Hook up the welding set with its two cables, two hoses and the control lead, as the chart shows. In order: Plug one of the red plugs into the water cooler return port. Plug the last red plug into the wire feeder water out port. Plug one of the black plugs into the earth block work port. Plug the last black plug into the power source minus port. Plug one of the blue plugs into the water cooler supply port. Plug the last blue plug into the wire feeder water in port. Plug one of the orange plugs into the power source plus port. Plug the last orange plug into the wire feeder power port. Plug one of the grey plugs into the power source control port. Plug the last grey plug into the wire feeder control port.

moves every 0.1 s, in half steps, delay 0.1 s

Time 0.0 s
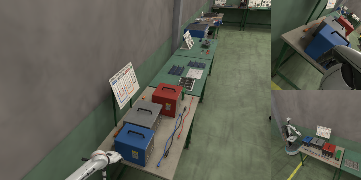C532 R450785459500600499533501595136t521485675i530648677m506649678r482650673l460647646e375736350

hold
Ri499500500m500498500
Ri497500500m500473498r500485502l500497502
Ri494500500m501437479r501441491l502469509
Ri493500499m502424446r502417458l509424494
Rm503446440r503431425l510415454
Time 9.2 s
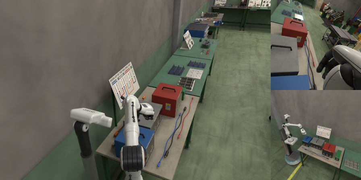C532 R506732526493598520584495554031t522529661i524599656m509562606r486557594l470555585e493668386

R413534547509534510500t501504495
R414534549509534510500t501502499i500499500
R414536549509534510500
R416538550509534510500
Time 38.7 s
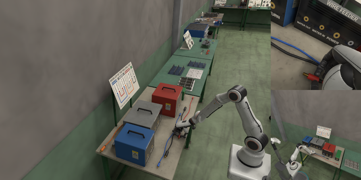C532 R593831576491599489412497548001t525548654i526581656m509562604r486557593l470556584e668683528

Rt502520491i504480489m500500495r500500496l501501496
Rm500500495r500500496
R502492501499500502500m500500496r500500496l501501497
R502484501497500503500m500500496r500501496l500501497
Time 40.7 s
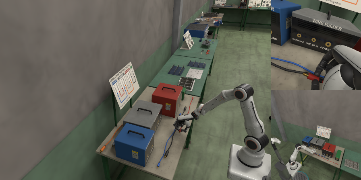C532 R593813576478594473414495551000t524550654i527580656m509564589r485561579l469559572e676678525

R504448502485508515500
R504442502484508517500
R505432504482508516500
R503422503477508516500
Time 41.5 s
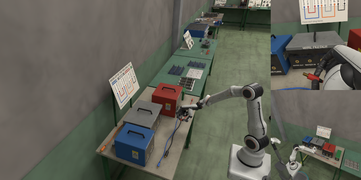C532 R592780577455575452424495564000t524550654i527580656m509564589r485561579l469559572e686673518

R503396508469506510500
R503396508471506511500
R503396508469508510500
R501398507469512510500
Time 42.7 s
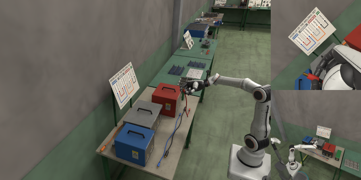C532 R592711582428526436441525577000t525550654i527580656m509564589r485561579l469559572e696668504

R501394507493514506500
R502392505493514506500
R502394505495516506500
R504394506498518505500
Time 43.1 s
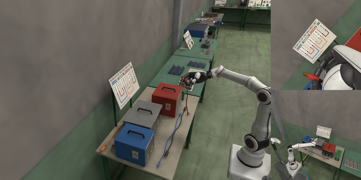C532 R591688584420520443448527581000t525550654i527580656m509564589r485561579l469559572e698667498

R504392506500522504500
R503392503503528503500
R499392502505530502500
R493396501505530502500
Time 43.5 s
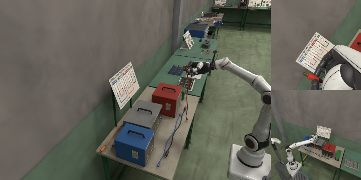C532 R591665587411518458463525589000t525550654i527580656m509564589r485561579l469559572e701667490

R473406501505530502500
R452418498505530502500
R437440494506530501500
R432462491509530500500
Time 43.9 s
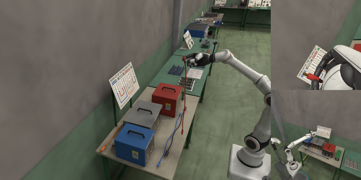C532 R584645588404519478482521596000t525550654i527580656m509564589r485561579l469559572e703667486

R432476490508528501500
R438488488506524501500
R444496488506520501500
R452498490506516501500
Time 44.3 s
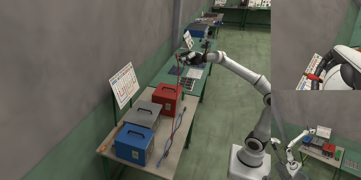C532 R569641587402520497501516599000t525550654i527580656m509564589r485561579l469559572e703667488

R462500492504514500500
R470500493503512499500
R480498495502508501500
R488498497502504501500
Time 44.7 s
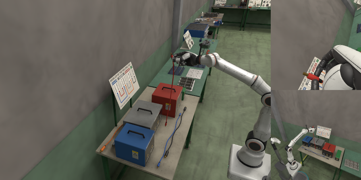C532 R561641586402521507510513599000t525550654i527580656m509564589r485561579l469559572e700667491

hold
hold
hold
hold
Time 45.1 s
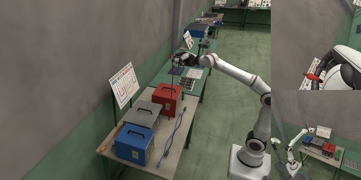C532 R560641586402520509511512599000t525550654i527580656m509564589r485561579l469559572e699667491

hold
R504500502
hold
hold
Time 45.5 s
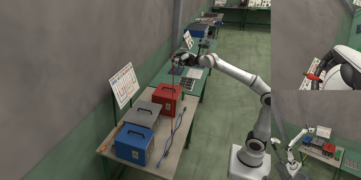C532 R560641586402520509511512599000t525550654i527580656m509564589r485561579l469559572e699667491

hold
hold
hold
hold
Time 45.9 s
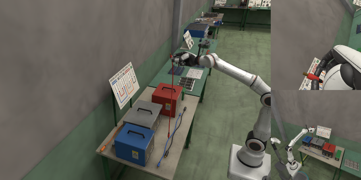C532 R560641586402520509511512599000t525550654i527580656m509564589r485561579l469559572e699667491

hold
hold
hold
hold
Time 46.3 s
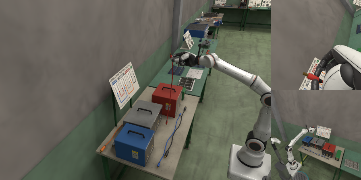C532 R560641586402520509511512599000t525550654i527580656m509564589r485561579l469559572e699667491

hold
hold
hold
hold
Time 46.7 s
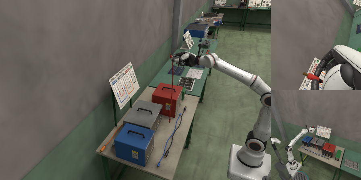C532 R560641586402520509511512599000t525550654i527580656m509564589r485561579l469559572e699667491

hold
hold
hold
hold
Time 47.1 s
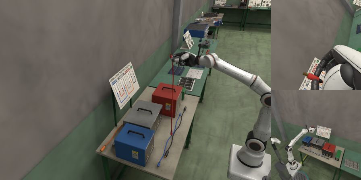C532 R560641586402520509511512599000t525550654i527580656m509564589r485561579l469559572e699667491

hold
hold
hold
hold
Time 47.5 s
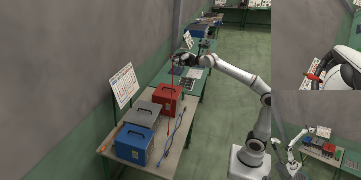C532 R560641586402520509511512599000t525550654i527580656m509564589r485561579l469559572e699667491

hold
hold
hold
hold
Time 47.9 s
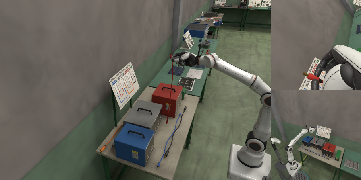C532 R560641586402520509511512599000t525550654i527580656m509564589r485561579l469559572e699667491

hold
hold
hold
hold
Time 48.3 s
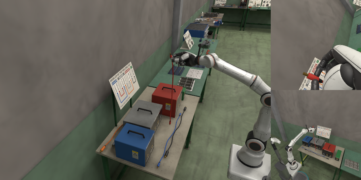C532 R560641586402520509511512599000t525550654i527580656m509564589r485561579l469559572e699667491

hold
Rt504520491i503481489
hold
hold
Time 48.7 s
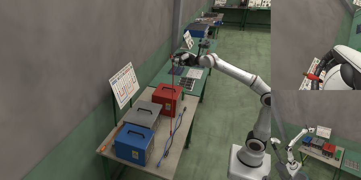C532 R560641586402520509511512599000t525550654i528580657m509564589r485561579l469559572e699667491

hold
hold
hold
hold
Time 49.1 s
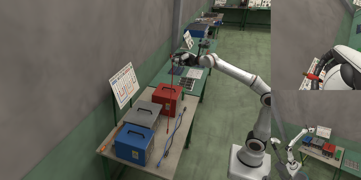C532 R560641586402520509511512599000t526551654i528580657m509564589r485561579l469559572e699667491

hold
hold
Ri502480487
hold
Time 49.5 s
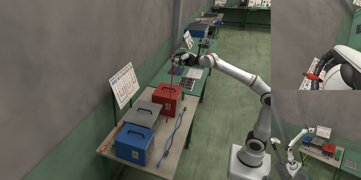C532 R560641586402520509511512599000t526551654i528580657m509564589r485561579l469559572e699667491

hold
Rt504519490i504481488
hold
hold
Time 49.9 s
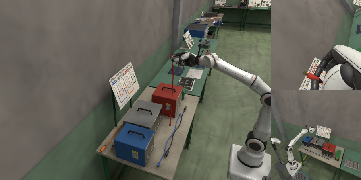C532 R560641586402520509511512599000t526551654i526580657m509564589r485561579l469559572e699667491

hold
hold
hold
hold
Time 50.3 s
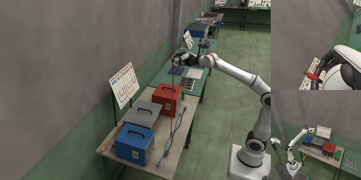C532 R560641586402520509511512599000t527551653i527580657m509564589r485561579l469559572e699667491

hold
hold
hold
hold
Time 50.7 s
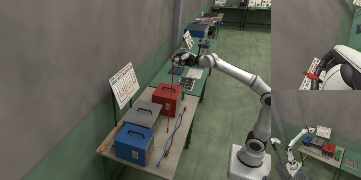C532 R560641586402520509511512599000t527551653i527580657m509564589r485561579l469559572e699667491

hold
hold
hold
hold
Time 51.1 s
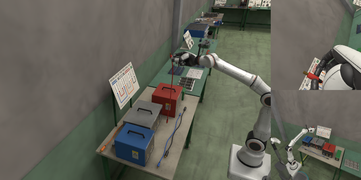C532 R560641586402520509511512599000t527551653i527580657m509564589r485561579l469559572e699667491

hold
hold
hold
hold
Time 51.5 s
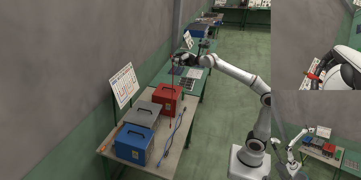C532 R560641586402520509511512599000t527551653i527580657m509564589r485561579l469559572e699667491

Rt502519492i503480488
hold
hold
hold
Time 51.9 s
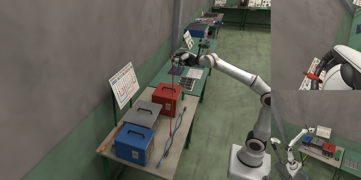C532 R560641586402520509511512599000t526551654i527580657m509564589r485561579l469559572e699667491

hold
hold
hold
hold
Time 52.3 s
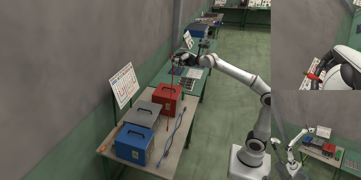C532 R560641586402520509511512599000t526551654i527580657m509564589r485561579l469559572e699667491

hold
hold
hold
hold
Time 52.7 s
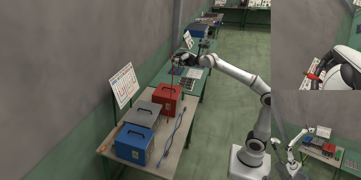C532 R560641586402520509511512599000t526551654i527580657m509564589r485561579l469559572e699667491

hold
hold
hold
hold
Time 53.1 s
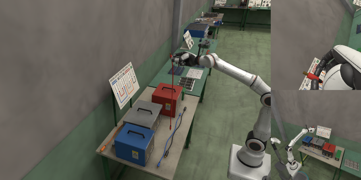C532 R560641586402520509511512599000t526551654i527580657m509564589r485561579l469559572e699667491

hold
hold
hold
hold
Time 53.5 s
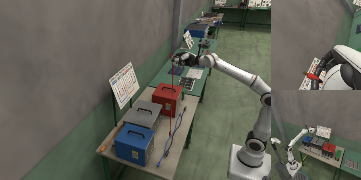C532 R560641586402520509511512599000t526551654i527580657m509564589r485561579l469559572e699667491

hold
hold
hold
hold
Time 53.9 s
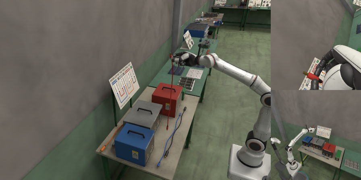C532 R560641586402520509511512599000t526551654i527580657m509564589r485561579l469559572e699667491

hold
hold
hold
hold
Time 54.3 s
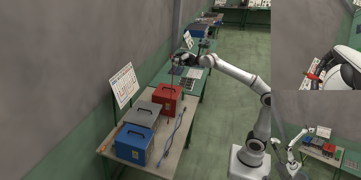C532 R560641586402520509511512599000t526551654i527580657m509564589r485561579l469559572e699667491

hold
hold
hold
hold
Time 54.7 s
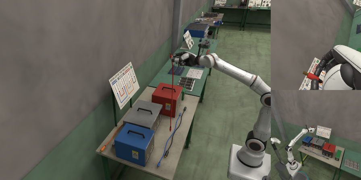C532 R560641586402520509511512599000t526551654i527580657m509564589r485561579l469559572e699667491

hold
hold
hold
hold
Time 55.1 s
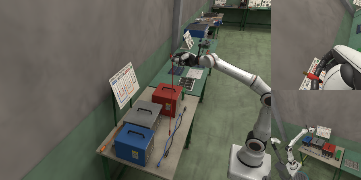C532 R560641586402520509511512599000t526551654i527580657m509564589r485561579l469559572e699667491

hold
hold
hold
hold
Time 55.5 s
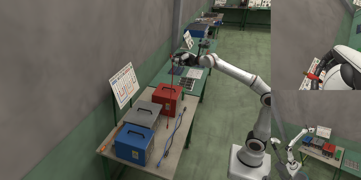C532 R560641586402520509511512599000t526551654i527580657m509564589r485561579l469559572e699667491

hold
hold
hold
hold
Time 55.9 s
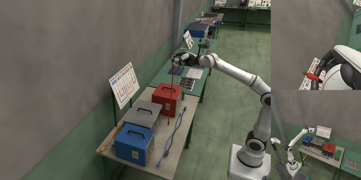C532 R560641586402520509511512599000t526551654i527580657m509564589r485561579l469559572e699667491

hold
hold
hold
hold
